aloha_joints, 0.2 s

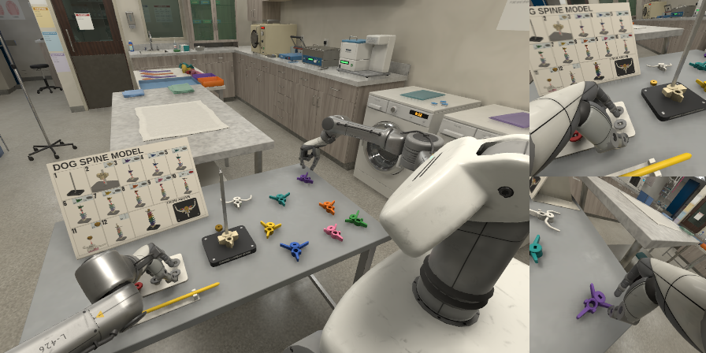R joints 72 66 -67 64 109 -56 -19, 778 -448 819, -5 9 -99, 88 48 0, 10, tips 15 32 134, 16 69 135, 7 47 80, -11 44 72. L joints 60 90 -78 136 45 -30 91, 548 235 811, -4 -50 -87, -100 8 0, 21, tips 14 -25 134, 17 -77 135, 7 -47 80, -11 -44 72. Torso joints 529. Base. Camera 7 287 1394, 72 -47 -51, -55 -84 0
[1.041, 1.571, -1.361, 2.366, 0.787, -0.519, 1.589, 0.20, 0.014, -0.025, 0.134, 0.017, -0.077, 0.135, 0.007, -0.047, 0.080, -0.011, -0.044, 0.072, 1.263, 1.156, -1.169, 1.119, 1.908, -0.973, -0.332, 0.10, 0.015, 0.032, 0.134, 0.016, 0.069, 0.135, 0.007, 0.047, 0.080, -0.011, 0.044, 0.072, 0.529, 0.000, 0.000, 0.000]

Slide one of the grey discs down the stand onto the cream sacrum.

[1.038, 1.556, -1.361, 2.352, 0.783, -0.520, 1.589, 0.20, 0.014, -0.025, 0.134, 0.016, -0.077, 0.135, 0.007, -0.047, 0.080, -0.011, -0.044, 0.072, 1.263, 1.155, -1.169, 1.118, 1.907, -0.974, -0.332, 0.10, 0.015, 0.032, 0.134, 0.016, 0.070, 0.135, 0.006, 0.047, 0.081, -0.010, 0.044, 0.071, 0.529, 0.000, 0.000, 0.000]
